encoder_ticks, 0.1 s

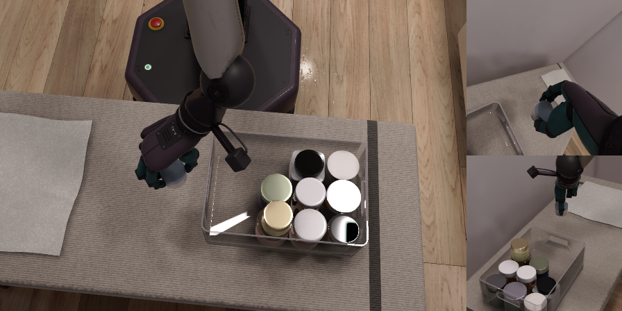R joints -4 40 12 105 113 -48 -54, 543 7 659, 0 0 -100, 49 -87 0, 37, tips 15 20 124, 24 71 125, 6 72 125, -10 43 56, -22 42 51. Torso joints 463. Camera 822 147 1432, -38 -5 -92, -10 100 -1
2002,2497,2185,3245,3331,1506,1437,37,15,20,124,24,71,125,6,72,125,-10,43,56,-22,42,51,463

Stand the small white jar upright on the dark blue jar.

1953,2503,2210,3234,3359,1455,1471,22,16,37,120,23,63,123,6,63,123,-10,44,55,-21,42,51,463
